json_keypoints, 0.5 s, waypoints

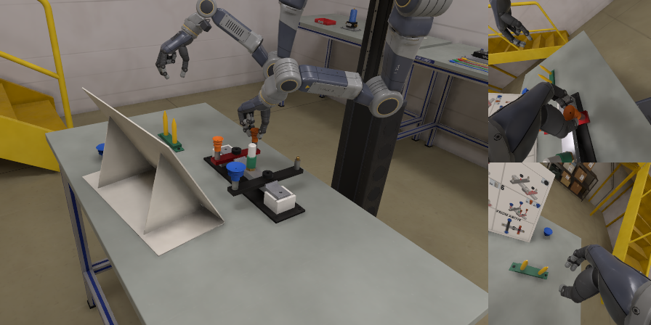R 425 -403 221, 0 0 -100, 97 -24 0, 37, tips 15 21 124, 23 72 125, 6 73 125, -10 41 66, -21 39 59. L 316 -80 118, 0 1 -100, -20 98 1, 18, tips 15 -28 124, 24 -62 125, 6 -61 125, -11 -43 56, -22 -42 51. Base. Camera 962 792 635, -50 -71 -50, -83 55 5
{"right": {"points": [424.9, -403.7, 341.4, 397.5, -396.6, 221.4, 452.4, -410.3, 221.4], "thumb": [15.2, 21.0, 124.3], "index": [23.4, 72.3, 125.1], "middle": [6.0, 72.8, 125.1], "ring": [-9.9, 40.6, 65.8], "little": [-21.4, 38.7, 59.3]}, "left": {"points": [316.2, -81.7, 238.0, 312.3, -61.7, 118.2, 319.7, -99.0, 117.8], "thumb": [15.2, -28.4, 123.8], "index": [23.6, -62.3, 125.2], "middle": [5.7, -60.6, 125.5], "ring": [-10.5, -42.7, 55.7], "little": [-22.1, -41.9, 50.9]}, "base": [0.0, 0.0, 0.000]}

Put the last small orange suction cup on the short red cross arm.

{"right": {"points": [425.1, -403.1, 341.3, 397.6, -396.1, 221.3, 452.5, -409.8, 221.2], "thumb": [14.3, 20.8, 124.3], "ring": [-9.9, 40.7, 65.3], "little": [-21.2, 38.6, 59.2]}, "left": {"points": [317.6, -81.0, 239.4, 313.4, -57.0, 119.8, 320.5, -101.6, 119.1], "thumb": [15.5, -24.2, 124.1], "index": [24.1, -66.1, 125.7], "middle": [5.7, -64.3, 126.1], "ring": [-10.7, -43.0, 55.3], "little": [-21.4, -41.1, 51.4]}, "base": [-0.3, 0.1, 0.000]}
